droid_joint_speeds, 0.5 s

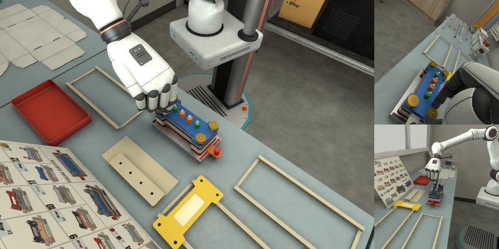R joints -29 21 94 20 75 -117, 485 391 101, 0 0 -100, -28 96 0, 10, tips 22 44 177, 22 88 179, 9 64 89, -15 61 79, -31 59 72. Torso joints 428. Base. Camera 632 753 561, -32 -48 -82, -85 53 2

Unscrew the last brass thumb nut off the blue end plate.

[0.00, 0.00, 0.00, 0.00, 0.00, 0.00, 0.73, 0.000, -0.039, 0.001, -0.002, 0.050, -0.004, 0.000, -0.002, 0.024, 0.001, -0.004, 0.014, -0.001, -0.004, 0.011, 0.000, 0.000, 0.000, 0.000]
